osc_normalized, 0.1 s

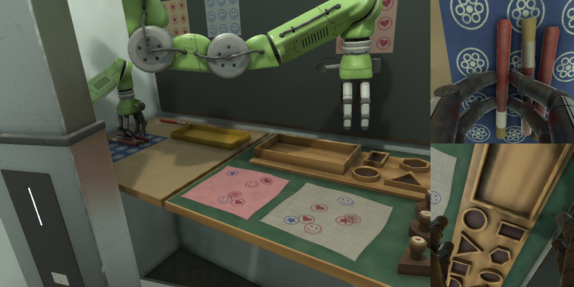R 240 -639 147, 0 0 -100, 100 6 0, 126, tips 18 -74 147, 18 74 147, -18 74 147, -18 -74 147. L 393 132 16, 0 0 -100, -95 32 0, 10, tips 19 13 146, 18 -13 146, -18 -13 146, -18 13 146. Base. Camera -592 -600 398, 87 35 -35, 34 -94 -10

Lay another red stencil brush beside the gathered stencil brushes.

[-0.002, 0.000, 0.001, 0.000, 0.000, 0.000, -1.00, 0.000, 0.000, 0.000, 0.000, 0.000, 0.000, 0.000, 0.000, 0.000, 0.000, 0.000, 0.000, 0.003, -0.002, 0.002, 0.000, 0.000, 0.000, 1.00, 0.000, 0.028, 0.010, 0.000, -0.041, 0.016, 0.000, -0.035, 0.013, 0.000, 0.035, 0.013, 0.000, 0.000, 0.000]
